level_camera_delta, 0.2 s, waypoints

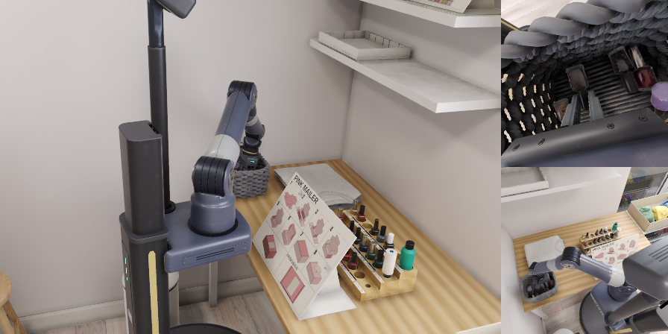R 7 989 1910, -21 97 -14, -32 7 95, 17. Base. Camera 1034, 2 44 90, 100 -4 0

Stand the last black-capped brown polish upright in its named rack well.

R504470502500500500494 B500500500
